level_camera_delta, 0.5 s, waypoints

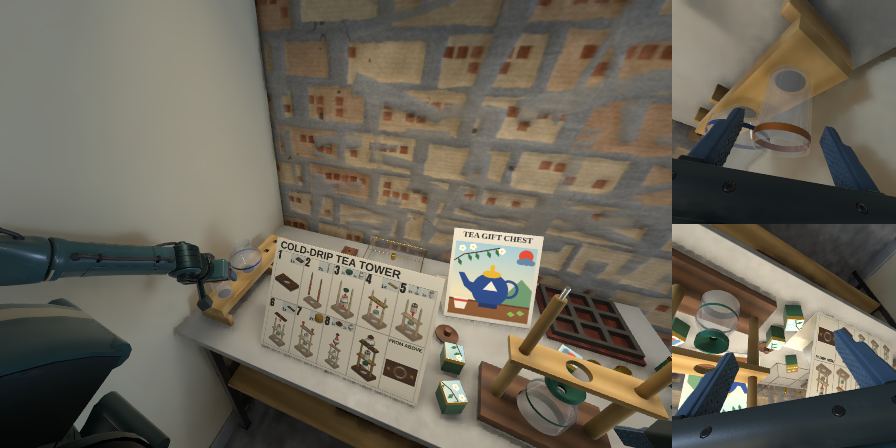R 336 420 111, -17 88 44, -93 0 -38, 98. L -337 536 532, -8 82 57, -99 0 -14, 78. Base. Head 27 33. Camera 674, 0 55 84, 100 0 0

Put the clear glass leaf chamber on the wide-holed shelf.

R500500500 L498514510500500500500 B500500500
